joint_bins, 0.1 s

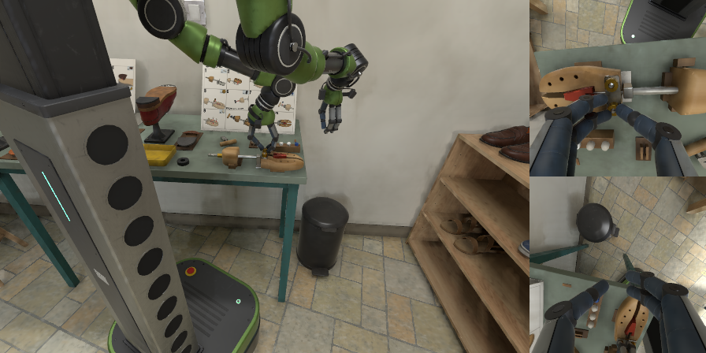R joints 13 8 77 37 -67 110, 546 -266 918, 0 -1 -100, -68 -73 1, 23, tips 0 -21 146, 12 19 146, -12 19 146. L joints -49 24 45 -13 -102 -21, 384 -100 859, 2 -7 -100, -31 95 -8, 7, tips 0 6 141, 12 -22 147, -12 -15 145. Torso joints 833. Base. Camera -292 -503 1265, 72 42 -56, 52 -86 2

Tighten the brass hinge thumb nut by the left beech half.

128 128 128 128 128 128 46 128 128 128 128 128 128 128 128 128 128 128 129 127 128 127 0 128 128 128 128 128 128 128 128 128 128 128 128 128
